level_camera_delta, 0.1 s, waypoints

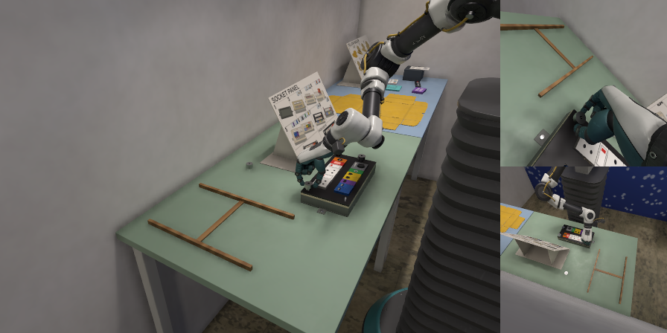R 157 531 843, 0 100 0, -93 0 37, 13, tips 15 27 124, 15 66 126, 7 44 69, -10 41 63, -21 41 56. Base. Camera 599, -2 48 87, 100 4 0

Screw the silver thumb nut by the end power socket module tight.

R500500499500500500502t491499500i508500500m500500499r500500500l499500499 B500500500
